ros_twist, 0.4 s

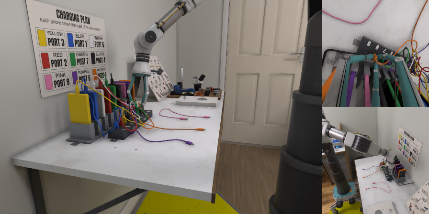R 581 -261 50, 3 21 -98, 5 98 22, 1, tips 0 -10 196, 3 4 198, -3 4 198. Base. Camera 214 562 286, 30 -92 -25, -95 -30 -2

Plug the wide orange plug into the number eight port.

twist: {linear: {x: 0.000, y: 0.001, z: -0.001}, angular: {x: 0.04, y: 0.06, z: 0.14}}
gripper: {position: 0.067}
thumb: {thumb_x: 0.000, thumb_y: 0.000, thumb_z: 0.000}
index: {index_x: 0.000, index_y: 0.000, index_z: 0.000}
middle: {middle_x: 0.000, middle_y: 0.000, middle_z: 0.000}
cmd_vel: {linear: {x: 0.000, y: 0.000}, angular: {z: 0.000}}
